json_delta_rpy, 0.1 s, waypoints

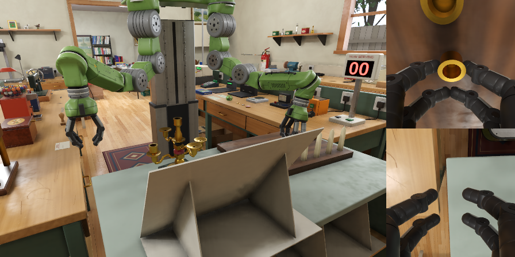R 372 -508 1030, 0 0 -100, 0 100 0, 29, tips 18 -23 147, 18 22 147, -18 22 147, -18 -22 147. L 506 282 928, -4 -24 -97, 99 -16 0, 24, tips 18 20 146, 18 -20 146, -18 -7 142, -18 7 142. Base. Camera 1176 -513 1321, -85 42 -33, 45 89 -2

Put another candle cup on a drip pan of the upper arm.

{"right": {"position": {"x": -0.3, "y": -0.3, "z": -0.1}, "rotation": {"roll": 0.0, "pitch": -0.1, "yaw": 0.0}, "thumb": {"thumb_x": 0.0, "thumb_y": -0.4, "thumb_z": -0.6}, "index": {"index_x": 0.0, "index_y": 0.1, "index_z": 0.0}, "middle": {"middle_x": 0.0, "middle_y": 0.1, "middle_z": 0.0}, "ring": {"ring_x": 0.0, "ring_y": -0.1, "ring_z": 0.0}}, "left": {"position": {"x": -0.1, "y": -0.1, "z": 14.3}, "grip": 0.07, "thumb": {"thumb_x": 0.0, "thumb_y": -11.6, "thumb_z": -3.8}, "index": {"index_x": 0.0, "index_y": 16.7, "index_z": -5.2}, "middle": {"middle_x": 0.0, "middle_y": 2.8, "middle_z": -0.7}, "ring": {"ring_x": 0.0, "ring_y": -2.9, "ring_z": -0.7}}, "base": {"forward": 0.2, "left": 0.3, "turn_left": 0.0}}
